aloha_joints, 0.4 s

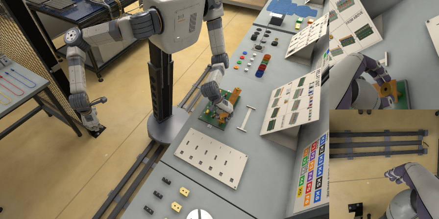R joints 107 134 -129 102 71 -75 -4, 62 -582 102, -66 24 -71, 67 -24 -71, 96, tips 15 -12 123, 21 106 124, 4 106 125, -13 107 122, -28 104 102. L joints 30 -1 -59 86 -13 -107 91, 497 -16 87, 0 0 -100, -76 -65 0, 23, tips 15 -28 124, 24 -66 125, 7 -65 125, -9 -40 66, -21 -39 59. Torso joints 820. Base. Camera 786 -628 910, -51 37 -78, 60 80 -2
[0.515, -0.023, -1.024, 1.506, -0.233, -1.863, 1.595, 0.24, 0.015, -0.028, 0.124, 0.024, -0.066, 0.125, 0.007, -0.065, 0.125, -0.009, -0.040, 0.066, -0.021, -0.039, 0.059, 1.869, 2.344, -2.247, 1.780, 1.242, -1.315, -0.078, 1.00, 0.015, -0.012, 0.123, 0.021, 0.106, 0.124, 0.004, 0.106, 0.125, -0.013, 0.107, 0.122, -0.028, 0.104, 0.102, 0.820, 0.000, 0.000, 0.000]

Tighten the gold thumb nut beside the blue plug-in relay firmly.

[0.515, -0.023, -1.024, 1.506, -0.233, -1.863, 1.595, 0.05, 0.016, -0.038, 0.122, 0.023, -0.061, 0.124, 0.007, -0.059, 0.124, -0.010, -0.040, 0.063, -0.020, -0.039, 0.057, 1.869, 2.344, -2.248, 1.780, 1.242, -1.315, -0.078, 1.00, 0.015, -0.012, 0.123, 0.021, 0.106, 0.124, 0.004, 0.106, 0.125, -0.013, 0.107, 0.122, -0.028, 0.104, 0.102, 0.820, 0.000, 0.000, 0.000]
